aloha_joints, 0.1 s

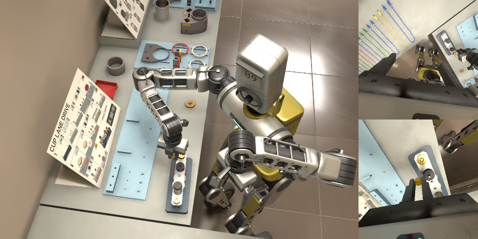R joints 83 40 -80 127 -90 98 48, 326 -117 127, 0 0 -100, -63 78 0, 17. L joints -10 146 45 85 147 -110 35, 331 231 474, 0 0 -100, 0 -100 0, 110. Torso joints 426. Base. Camera 714 584 1482, -30 -50 -81, -85 52 -1
[-0.173, 2.556, 0.791, 1.481, 2.574, -1.917, 0.612, 1.00, 1.456, 0.703, -1.389, 2.221, -1.577, 1.713, 0.830, 0.15, 0.426, 0.000, 0.000, 0.000]

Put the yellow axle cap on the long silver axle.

[-0.173, 2.557, 0.792, 1.481, 2.575, -1.916, 0.613, 1.00, 1.437, 0.620, -1.410, 2.225, -1.602, 1.699, 0.784, 0.00, 0.426, 0.000, 0.000, 0.000]
